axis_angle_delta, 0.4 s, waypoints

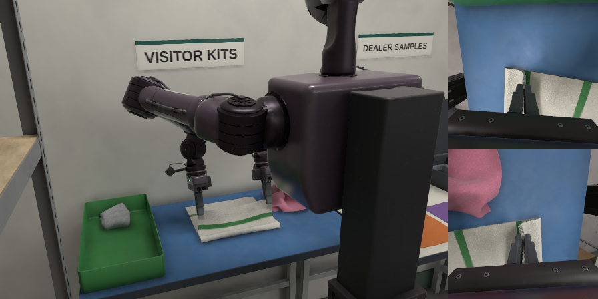R 424 -38 78, -29 3 -96, -95 8 29, 4. L 445 206 79, -29 3 -96, 95 -8 -29, 3. Base. Camera -578 525 628, 88 -36 -30, -38 -92 -3

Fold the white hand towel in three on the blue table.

right position: 1.7 -0.2 -2.3; gripper: 0.6
left position: 1.8 -0.2 -2.3; rotation: 0.12 0.99 -0.01 0.1; gripper: 0.0
base: 0.0 0.0 0.0
